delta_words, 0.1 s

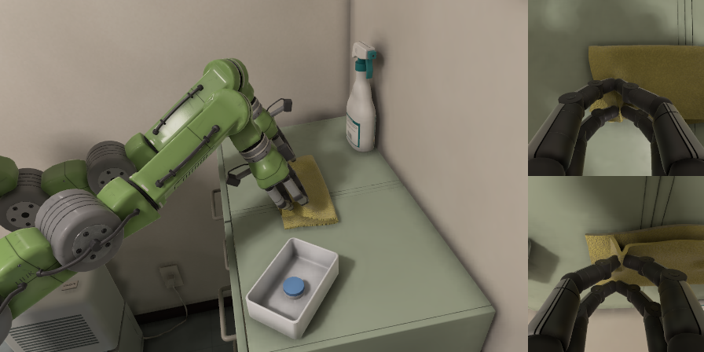R 5 548 646, 42 91 4, -10 0 99, 0, tips 18 -1 146, 18 15 146, -18 4 147, -18 -5 147. L -12 549 806, 42 91 5, 11 0 -99, 0, tips 18 3 147, 18 -6 148, -18 -3 144, -18 13 146. Camera 556, -7 59 80, 99 11 0

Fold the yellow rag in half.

R right 1 down 2 away 1 open 1t500529480i500458473m500459468r500540469 L down 1 away 1t500469479i500545465m500535473r500460474
